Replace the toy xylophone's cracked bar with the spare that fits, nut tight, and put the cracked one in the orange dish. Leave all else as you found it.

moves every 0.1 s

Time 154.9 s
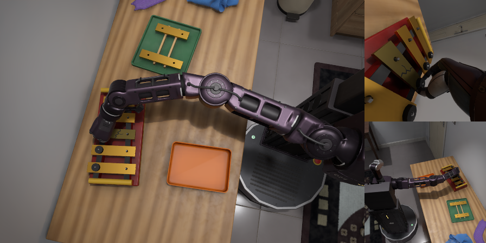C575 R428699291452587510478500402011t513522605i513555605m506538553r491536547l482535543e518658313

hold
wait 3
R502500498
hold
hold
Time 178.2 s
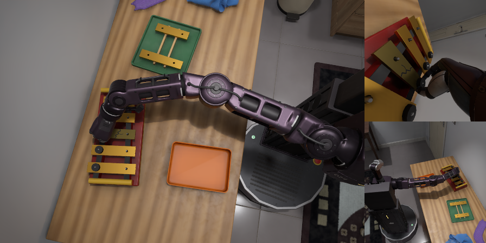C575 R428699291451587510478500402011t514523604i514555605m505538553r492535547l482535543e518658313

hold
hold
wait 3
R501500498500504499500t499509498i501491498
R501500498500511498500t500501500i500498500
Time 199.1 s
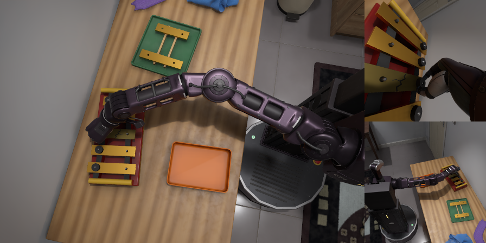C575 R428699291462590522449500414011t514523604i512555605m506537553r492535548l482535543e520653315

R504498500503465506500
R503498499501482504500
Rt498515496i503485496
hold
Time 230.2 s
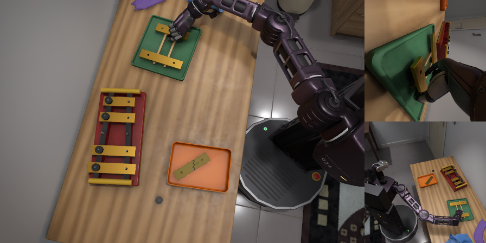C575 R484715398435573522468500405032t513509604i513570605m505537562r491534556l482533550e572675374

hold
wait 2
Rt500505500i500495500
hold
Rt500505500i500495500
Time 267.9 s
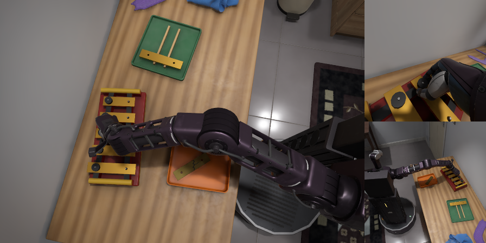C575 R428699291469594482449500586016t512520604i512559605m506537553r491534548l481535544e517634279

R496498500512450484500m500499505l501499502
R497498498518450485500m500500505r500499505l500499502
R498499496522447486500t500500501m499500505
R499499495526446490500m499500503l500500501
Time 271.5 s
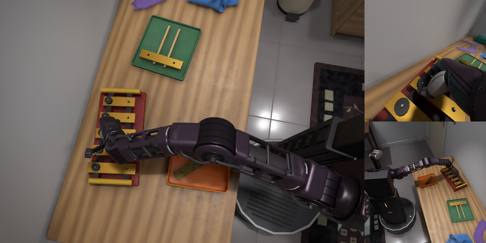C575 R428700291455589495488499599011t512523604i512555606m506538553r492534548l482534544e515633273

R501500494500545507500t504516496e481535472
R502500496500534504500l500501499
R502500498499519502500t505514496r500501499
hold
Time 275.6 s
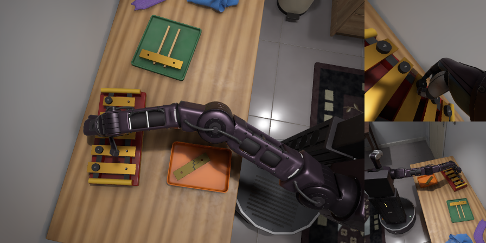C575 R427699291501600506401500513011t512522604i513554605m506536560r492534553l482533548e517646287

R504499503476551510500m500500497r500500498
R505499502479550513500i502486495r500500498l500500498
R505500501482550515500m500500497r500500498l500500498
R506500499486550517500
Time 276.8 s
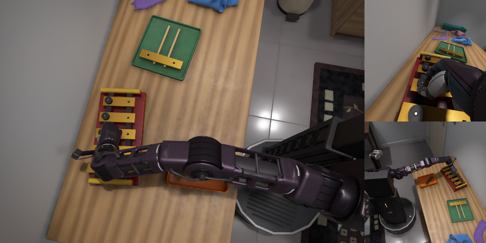C575 R428700291452586513526500597011t513523604i513556605m506537553r491534548l482534544e509644265

Rt501511497i502485496
R501499499500499500500t501509498i502488497
R501499499500494500500t500504499i500496499l500499500
R501499499499486499500t500499500i500501500r500499501
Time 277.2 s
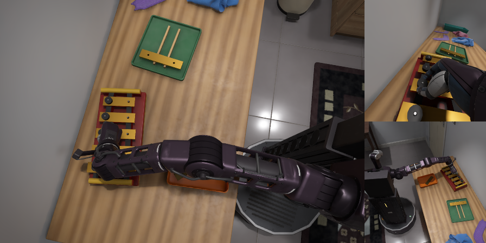C575 R428699291451586511521499598012t513523604i512557606m506537553r491535547l482535543e510643265

R500498501499469496500t500497500i500503500l500499501
R500499503500453492500e518472528
R500499504502447489500
R499498503505447486500
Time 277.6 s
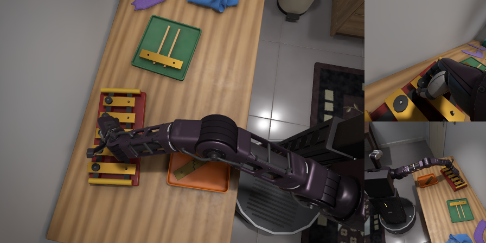C575 R428699291463592485462499592015t513520604i513559606m506537553r492534548l481534544e516633275

R497498501509450485500m500499503r500500502l501500501
R496498500513450484500t500499500m500499505l500500502
R497499497519449485500i500501500r500501504l500500503
R498499496523447487500m500500504r500500503
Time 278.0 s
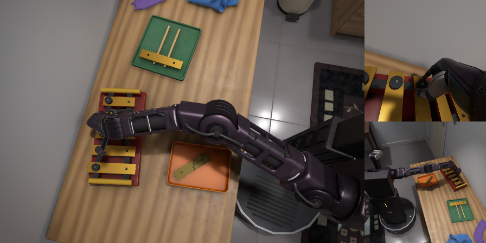C575 R427699291494599490411499546016t513519604i513559606m506536558r492534551l481534546e518641286

R500499495526447491500r500500502
R501500495527447495500r500500501
R502500495528446500500r500500501l501500501
R504500495526445505500m500500502r500500502
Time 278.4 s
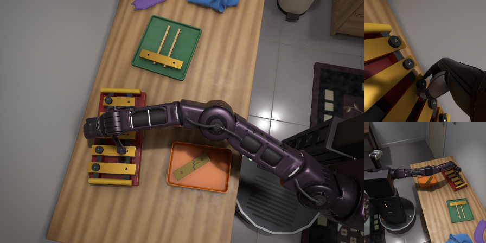C575 R427699291493597523403499475017t513519604i513560606m506536559r492534553l482534547e518647289

R505500497521445509500
R506500499516446510500l500500501
R505501501511447509500l500499502
R504501501508449508500r500500501
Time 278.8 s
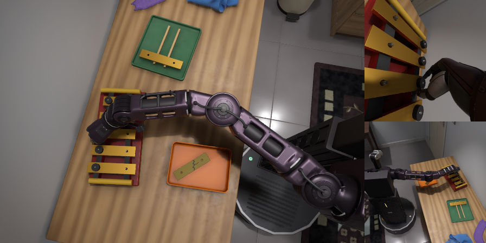C575 R428699291461589526444500417017t513519604i513560606m506536561r492534554l482533549e522655298

R502500499503465505500m499500501
R502499497501484502500
hold
R502499499
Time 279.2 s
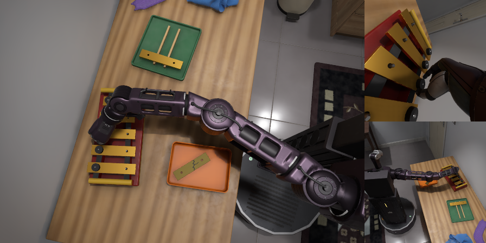C575 R428699290454587517465500407017t513518604i513560606m505536562r492534555l482533550e520660295

hold
hold
R501499499500502500500t500504500i500494500
R501499498500505500500
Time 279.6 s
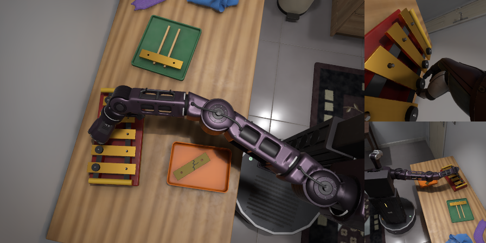C575 R428699291454587518463500407015t513520604i513558606m505536562r492534555l482533550e520660295

R501499498500512499500t500502500i500494499
R500499497499521498500t500499500i500493500e506484508
R499499498496533495500t501505499i501494498
R498499498493543493500t501512498i501489497m500500498r500500498l500500498
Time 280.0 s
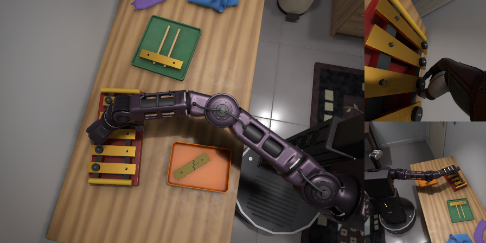C575 R428699290467590529434500425013t512520604i513554606m505536562r492534555l482533550e522654297

R497498499488550491500t502517496i502486495m500500497l501500498
R497498500484553491500r500500498
R498498502479554493500t502516496i502485495m500500497r500500498l501501498
R499498503476554497500r500500498
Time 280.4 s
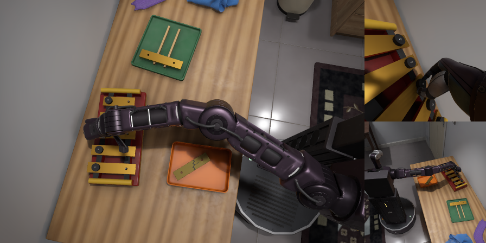C575 R427699291495597523403500477011t512521604i513554605m505536559r492534553l483533548e518646290

R500498504473554502500m500500497r500500498l500500498
R502499503473552506500
R504499503475551510500t503516495m500500497r500500498l500500498
R505500502478551513500e502476489
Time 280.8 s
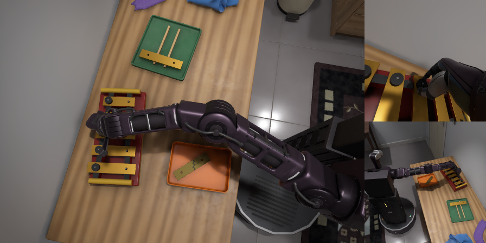C575 R427699291494599490412499547011t511522604i513554605m505537556r492534551l482533546e518642287

R505500501483550515500e498474479
R505500499487550516500t503514497i502486496m500501498r500501498l500501498e494478470
R505500497491552516500t503515496i503484495e489489464
R505500495494554515500r500501498e485503462
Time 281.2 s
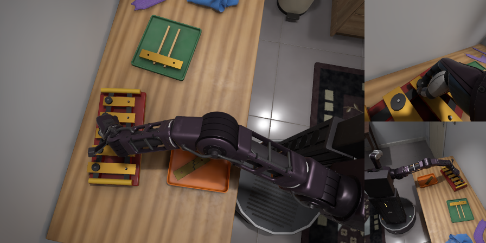C575 R428699292460591488470499595011t512522604i513555606m505537553r492535548l482535543e516633276

R503500494498551512500l500501499e482519467
R501500494500546508500r500501499e479536472
R501500496500534504500
R502500498499518502500
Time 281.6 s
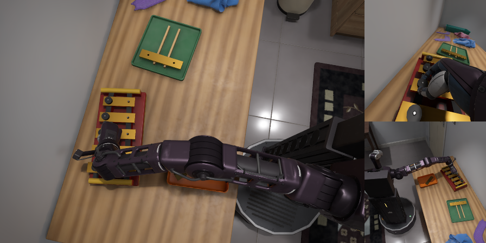C575 R428700291452587513524499597010t511523604i514555606m505538553r492536547l482535542e510642265

hold
hold
hold
R501499499499494500500t503509498i501488497
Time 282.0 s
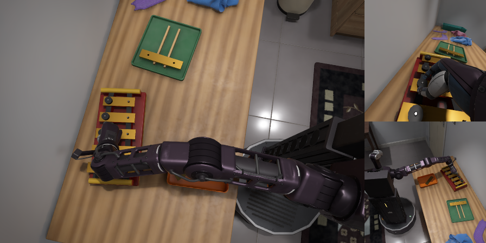C575 R428700291452587514526499597010t512523604i514555606m505538553r492536547l482535542e509644264

R501499500499486499500t501503499i500496499
R500498501499469497500t500499500i500501500
R499498503500453493500t499496500i500503500e519471528
R500498504502445488500t500495500i501503500
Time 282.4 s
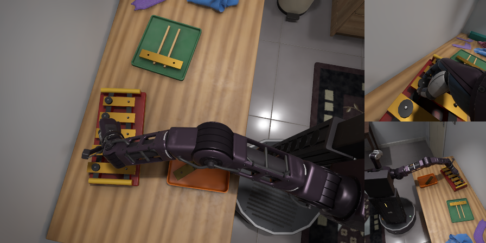C575 R428699291457590491478500598014t512521604i513559606m505538553r492536547l482535542e514635271

R499499503505447486500t500496500
R497499501509450485500t500499500i500503499m500500502r500500501l500500501
R496499499513450484500i499501499m500500505r500500503l500499503
R497499497519449485500t501500500i499500499m500499506r500499503l501498505
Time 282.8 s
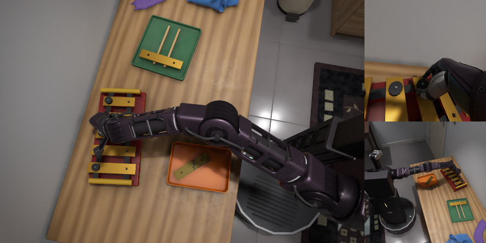C575 R427699291487598484421500562018t512519604i513561605m505537556r492536549l482535544e518638285

R498499496523447487500m500499506r500498505l500499503
R500499495527446491500i500499500m500500504l501498503
R501499494528446495500m500500502r499500503l500499502
R503499495528445500500m500500502r500500502
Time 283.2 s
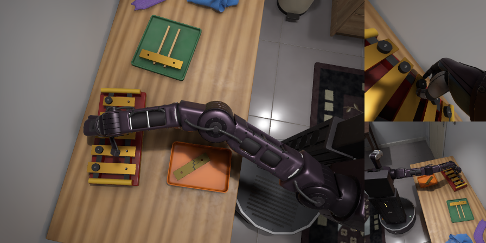C575 R427699291498599516400499493017t513519604i513560605m505537561r492534553l482533548e518646288

R504500496526445504500r500500502l500500502
R505500498521445508500
R505501498516446510500
R505501500511447510500r500500501
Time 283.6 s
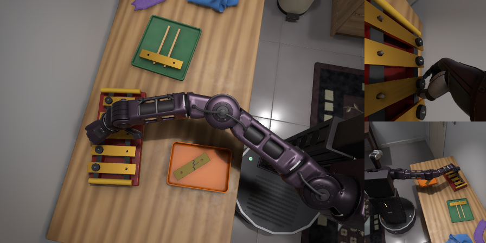C575 R428699291468590529431500427017t513519604i513560605m505536562r492534555l482533550e522651296

R504501501507450508500
R503500499503466505500
R502499498501484502500
hold
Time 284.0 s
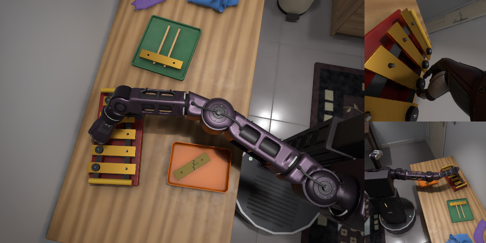C575 R428699291454587517464500407017t513518604i513560605m505536562r492534556l482533550e520660295

hold
hold
R501500498500502500500t500504500i500495500
R501500498500505500500
R501499498500512499500t500499500
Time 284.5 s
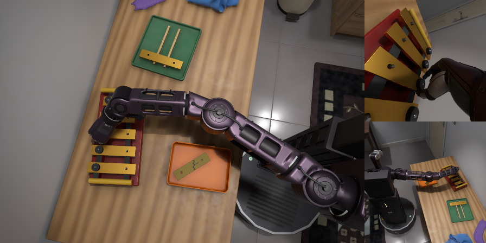C575 R428699291454587519462500408014t513520604i513557605m505536562r492534556l482533550e520660296

R500499497499520498500t500498500i500495500e506484507
R499499498496533495500i500495500
R498499498493543493500i500495500
R497498499488550491500t500505499i500495498
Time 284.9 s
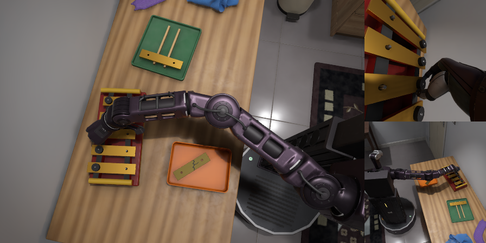C575 R428699290470591530429500430015t512518604i513555606m505536562r492534556l482533550e522651296

R497498501483553491500t501511498i501489496m500500498r500500498l500500498
R498499503479555493500t501516497i502485495m500500497l501500498
R499498504476554496500t501514497i502486495r500500497
R501498505474553501500i502485495m500500497l501501498
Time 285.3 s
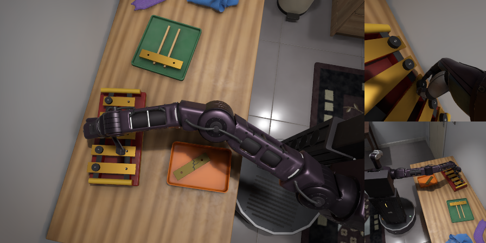C575 R427699291499599515400500495011t513521604i513554605m505536560r492534553l483533548e517646288

R502499505473552506500m500500497r500500498
R504499504475552510500r500500498l500500498
R505500503478551513500m500500497r500500498l500500498
R506500501483550515500
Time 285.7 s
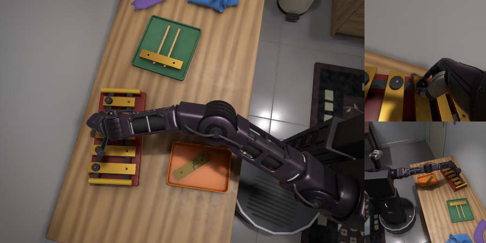C575 R427699291487598484421499561011t513521604i513554605m505537557r492534551l482533546e518640285

R507500500487549516500m500500498r500500498l500500498e495476470
R507501498491552516500m500500498r500500498
R507501496494554515500
R505500495498551512500
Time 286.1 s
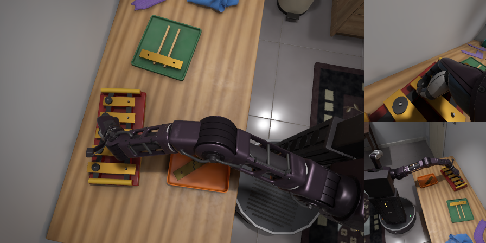C575 R428700292457590491478499598011t513521604i513554605m505537554r492534549l482533544e515633272

R503500494499546507500m500501499r499501499l500501499
R503500495499534504500
R504500497499519501500
hold
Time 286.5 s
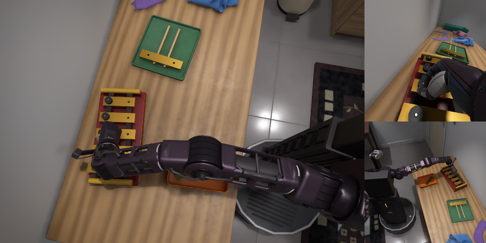C575 R428700291451586513525500597011t512522604i512555605m505538553r491534548l482534543e509644265

Rr500501499l500501500
hold
R502499499500500500500
hold
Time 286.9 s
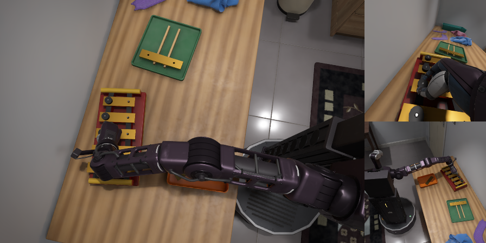C575 R428700292452586514526499596011t513522604i513555605m505538553r491535547l482535543e509645264

hold
hold
R502499500500500500500
hold
hold
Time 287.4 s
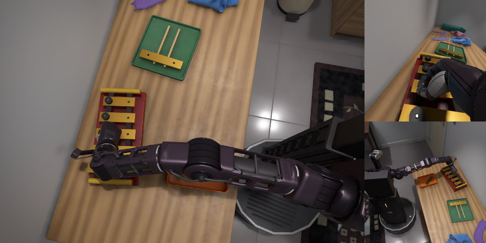C575 R428700292452586515527499596012t513521604i513554605m505538553r491535547l482535543e509645264

hold
R502499498499494500500t500511497i503486495r500501500
R502499497499485499500t500505499i501494498
R502499499499468496500t500499500i500501500r500499500
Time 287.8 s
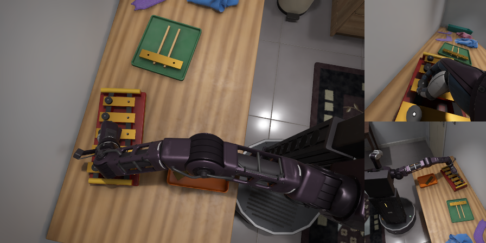C575 R428700291451587508514499599012t513522604i513555605m505538553r492536547l482535543e510642266

R501499502500453493500t500497500i499502500r500499500
R501498503501445488500t500496500i500502500
R499498503505446485500
R497499501509448484500t500499500
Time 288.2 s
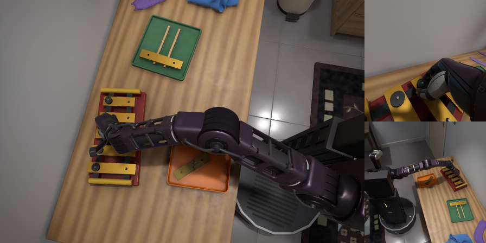C575 R428699292471594482446500584017t513518604i513558606m505538553r492535548l482535543e517634279

R496499499513450484500t500501500
R497499497519449485500i500502500m500499504r500499503l501498502
R498499496523447487500t500500501m500499506l500499502
R499499495526446491500m500499506l501498503
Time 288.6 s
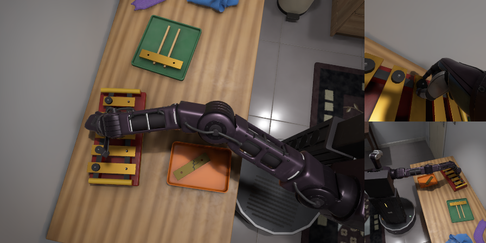C575 R427699291499600497404499530017t513519604i513560606m505536557r492534550l482534545e518644287

R501499495528446495500m500500504r500500502
R503500495527446501500l501499502
R504500496525446505500r500500502
R505500497521445508500m500500501l500500501
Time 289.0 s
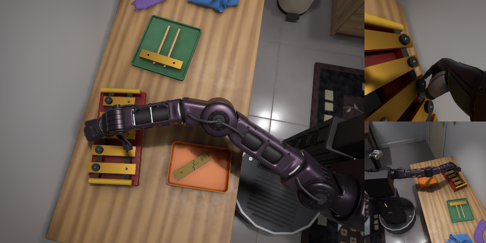C575 R427699291490596526406499466017t513518605i513560606m505536560r492534552l483533547e519648292

R505500499517445510500m500500502r500500503l500500501
R505501500511447509500r500500502l500500501
R504501501507450508500l500500501
R503500499503466505500r500500501l500500502
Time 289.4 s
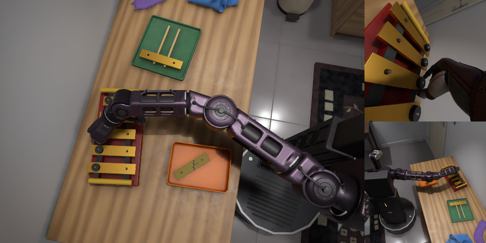C575 R428700291456588520457500410017t513518605i513560606m505536562r492534554l482533548e521658297

R502499498501484503500m500500501r500500501
R502499498r500500501
hold
hold
R501499499500502500500t500506500i500494500
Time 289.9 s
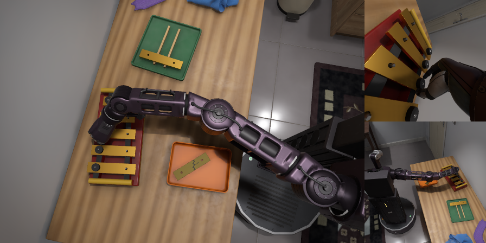C575 R428700291453587517464500407017t513518605i513560606m505536562r492534555l482533550e520661295

R501499498500505500500
R501499498500512499500t500504500i500494500
R500499497499520497500t500500499i501494500e506486506
R499498498496533495500t501507498i501494498
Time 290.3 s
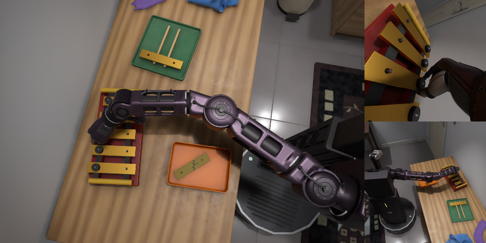C575 R428700291458588524450500413013t512520605i513556606m505536562r492534555l482533550e522658297

R498498498493543493500t502514496i502489496m500500498r500500498l500501498
R497498499488550491500t503519495i502485495m500500497l501500498
R497497499484553491500i502485495r500500497
R498497501479554493500m500500497l501500498
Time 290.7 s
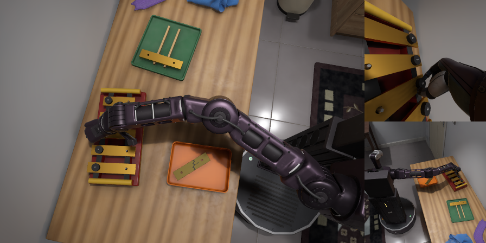C575 R427700291483594529413500451011t511522604i513554605m505536560r492534554l482533548e520648292

R499498502476554496500m500500497r500500498
R500498503474554501500r500500498l500500498e494494486
R502498503473553506500
R503498502475552510500t505517495m500500497r500500498l500500498
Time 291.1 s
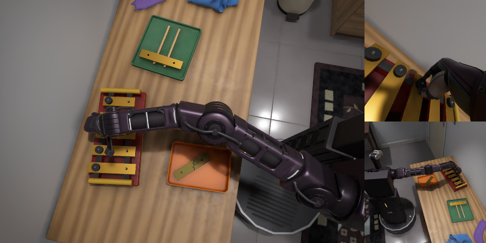C575 R427700292499600498405499530011t510522604i513554605m506536557r492534551l482533546e517644287

R504499502478551513500
R505499500483550515500r500500498l500501498e499474480
R505499499487550517500t507517495m500501498r500501498e494476469
R504500497491552517500e488487461
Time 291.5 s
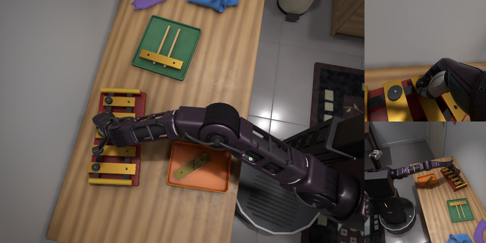C575 R428700292472594482445500584011t511522604i513555605m506537554r492534549l482534544e518634280

R503500495494554516500e484502461
R501499494498551512500e481519466
R500498494500546507500t506516496r499501499l500501499e478536472
R500499496500534504500
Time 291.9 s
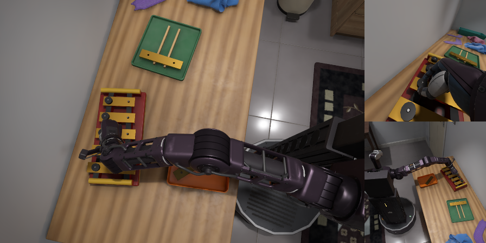C575 R428700291452587505510499599010t512524604i513556606m506537553r492535548l482534543e511639267

R502499499500518502500
R502499500500506501500
hold
hold
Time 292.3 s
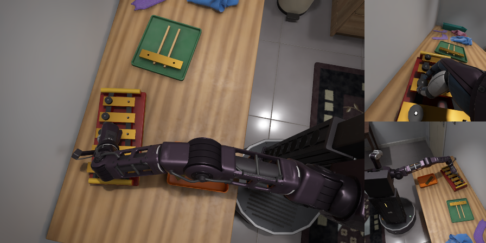C575 R428700291452586513526500597010t513524604i513556605m506537553r491535547l482535543e509644264

R501498500500495500500t503510498i502488497r500501500
R501498500500486499500t501503499i500496499r500501500
R500497502500468496500t500499500i500501500r500499500
R499498504500452492500t500497500i500503500r500499500
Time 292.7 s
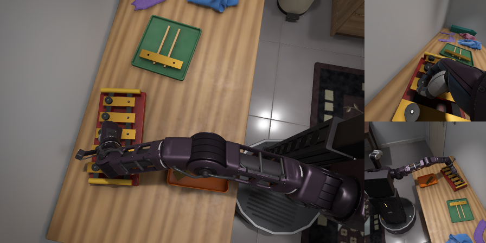C575 R428700291452587504507499600012t513523604i512558606m506537553r491536547l482535543e512638268

R499498504502446488500t500496500i501503500
R500498503505448486500
R498498501509449485500i500501500
R497499500513450484500m500499504r500500502l500500502
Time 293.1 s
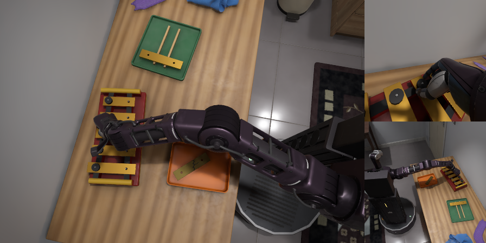C575 R428699292475595481439499580017t513519604i513561606m506537553r491535547l482535543e518635282

R497499497519449484500m500499506r500499505l500499503
R498499496523448486500m500499506l501498505
R499499496518462492500m500500505
R500499498509481497500r500500502l500499503
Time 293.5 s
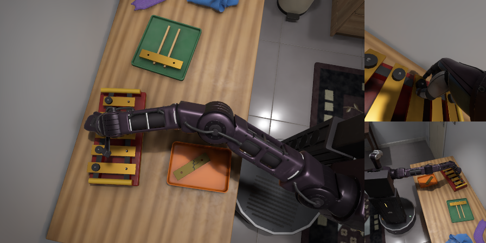C575 R427699291499600499404500527017t513519604i513560606m506536560r491534552l482533547e517645287

Rr500500502
hold
hold
R502500499499502500500t500505500i500494500m500500501r500500502l501500502
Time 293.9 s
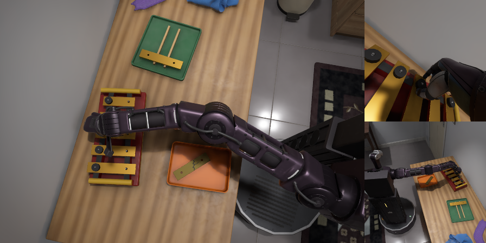C575 R427699291500600501403500523017t513519604i513560606m506536561r491534554l482533549e517645287

R502500499497505500500
R502500500494513502500i500494500
R502499501490522504500t500499500i500495500
R503500501486532508500t501506498i501493498r500500499l500500499e501485495
